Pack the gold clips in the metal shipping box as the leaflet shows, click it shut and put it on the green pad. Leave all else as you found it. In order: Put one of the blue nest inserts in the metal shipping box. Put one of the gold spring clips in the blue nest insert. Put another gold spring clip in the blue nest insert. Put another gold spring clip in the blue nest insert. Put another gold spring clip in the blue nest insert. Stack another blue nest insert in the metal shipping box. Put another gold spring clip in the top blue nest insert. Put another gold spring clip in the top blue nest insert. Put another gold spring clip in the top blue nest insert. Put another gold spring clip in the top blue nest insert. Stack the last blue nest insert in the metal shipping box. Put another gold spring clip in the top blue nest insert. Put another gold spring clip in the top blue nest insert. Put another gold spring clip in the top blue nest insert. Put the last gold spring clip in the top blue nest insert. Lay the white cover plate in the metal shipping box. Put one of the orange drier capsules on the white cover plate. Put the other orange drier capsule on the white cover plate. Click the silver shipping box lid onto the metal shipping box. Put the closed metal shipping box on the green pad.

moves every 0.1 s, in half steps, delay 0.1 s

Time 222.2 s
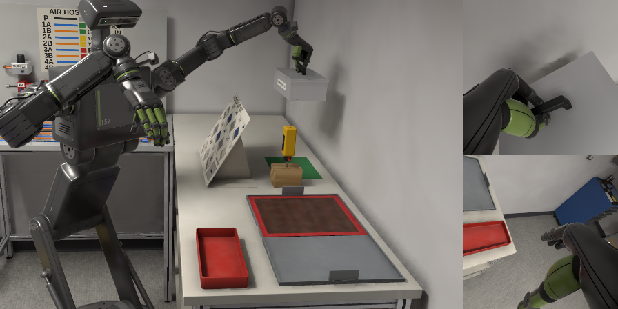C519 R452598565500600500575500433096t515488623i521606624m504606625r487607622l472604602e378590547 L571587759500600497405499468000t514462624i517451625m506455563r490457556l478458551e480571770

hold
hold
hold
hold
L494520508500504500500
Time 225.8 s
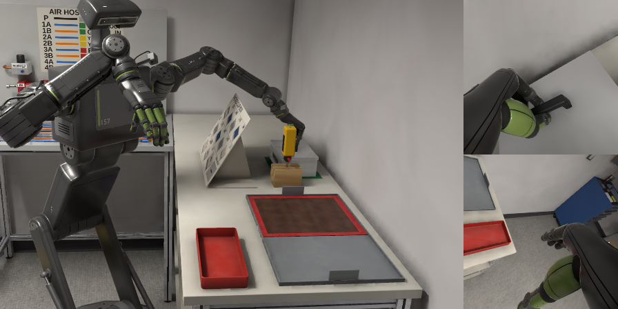C519 R452598564500600500575500433096t515488623i521606624m504606625r487607622l472604602e378590547 L571665764500600495403499477000t515462624i517451625m506455563r490457556l478458551e479584775

hold
L496508500t506471487i505524487
L496506500500500500500t502490497i502509497
L496504500t500501500i500499500
L496502498t500504500i500497500
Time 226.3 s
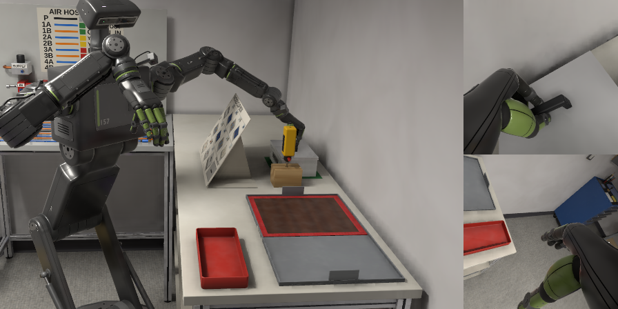C519 R452598565500600500575500433096t515488623i521606624m504606625r487607622l472604602e378590547 L571665764500600495403499477000t515463624i518450625m506455563r490457556l478458551e479584775

Lt500505500i499495500
L495500497t500518500i497478500m500501505r500501502l501502502
L494494499t500527500i497468499m500501507r500502506l500501503
L496470500t500528499i497466498m500501504r500501505l501502506
L495442497t500504500i499488499m500502504r500501503
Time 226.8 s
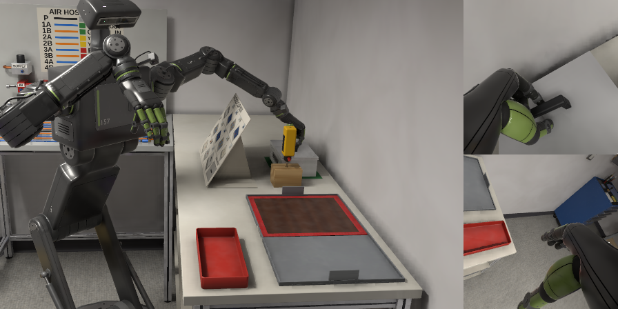C519 R452598565500600500575500433096t515488623i521606624m504606625r487607622l472604602e378590547 L571662764500600495403499477033t515487624i515421624m506456568r490459561l478460554e478583775

L488422493t500499500i500498501m500500505r500500502l500500503
L478408491502500501500t500499501i501500502r500500502l500500502e465484515
L466392487504502500500m500499504r500500502l500500502
L457380484t500507501i501495501r500500502
L453376482504500500500t500507500i500494500r500500502
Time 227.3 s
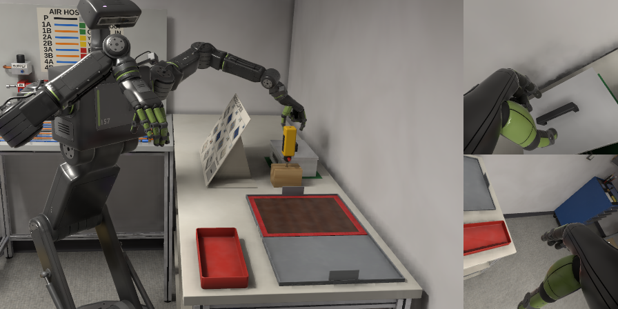C519 R452598565500600500575500433096t515488623i521606624m504606625r487607622l472604602e378590547 L564636761500600498403500478038t515490624i515416625m506456574r490459564l478461559e467577779

L456384481t500506500i500495500
L465412484502500501500r500501501
L478442491r500501501
L489472494501500503500
hold
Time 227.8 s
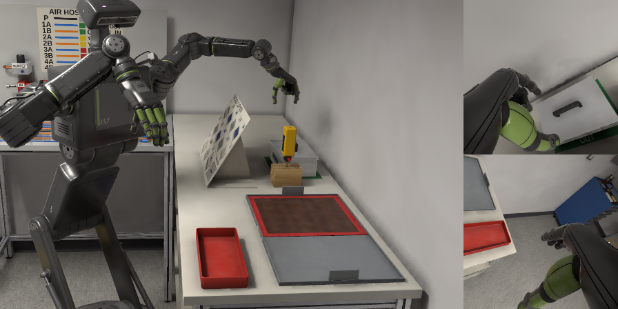C519 R452598565500600500575500433096t515488623i521606624m504606625r487607622l472604602e378590547 L557616758500600500403500477047t515496624i515411625m506456574r490460566l478461559e461572779

L498498499
hold
hold
hold
L496496500
